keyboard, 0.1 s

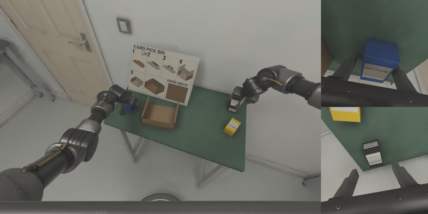R 437 639 523, 18 90 39, -91 0 43, 74. L -183 736 577, 13 90 42, -95 0 30, 75. Base. Head 0 53. Camera 1619, 0 80 60, 100 0 0

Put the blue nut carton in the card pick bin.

L> w1 x40
